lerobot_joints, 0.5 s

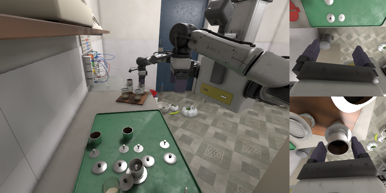R joints 75 106 -76 118 -87 87 -149, 295 -565 939, 0 0 -100, -33 -94 0, 71. L joints 110 25 -80 96 111 -106 45, 475 71 1153, 0 0 -100, -52 -86 0, 94. Torso joints 242. Base. Camera 825 437 1329, -44 -79 -43, -88 48 2
{"right_j1.pos": 74.7, "right_j2.pos": 106.1, "right_j3.pos": -76.4, "right_j4.pos": 117.6, "right_j5.pos": -86.7, "right_j6.pos": 87.1, "right_j7.pos": -148.9, "right_grip.pos": 76, "left_j1.pos": 110.1, "left_j2.pos": 24.9, "left_j3.pos": -80.0, "left_j4.pos": 95.9, "left_j5.pos": 110.8, "left_j6.pos": -105.9, "left_j7.pos": 44.6, "left_grip.pos": 100, "t1.pos": 241.9, "forward.pos": 0.0, "left.pos": 0.0, "turn_left.pos": 0.0}

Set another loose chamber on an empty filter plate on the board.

{"right_j1.pos": 76.3, "right_j2.pos": 102.7, "right_j3.pos": -68.1, "right_j4.pos": 117.9, "right_j5.pos": -83.3, "right_j6.pos": 96.0, "right_j7.pos": -144.3, "right_grip.pos": 79, "left_j1.pos": 110.1, "left_j2.pos": 24.9, "left_j3.pos": -80.0, "left_j4.pos": 95.9, "left_j5.pos": 110.8, "left_j6.pos": -105.9, "left_j7.pos": 44.5, "left_grip.pos": 100, "t1.pos": 241.9, "forward.pos": 0.0, "left.pos": 0.0, "turn_left.pos": 0.0}
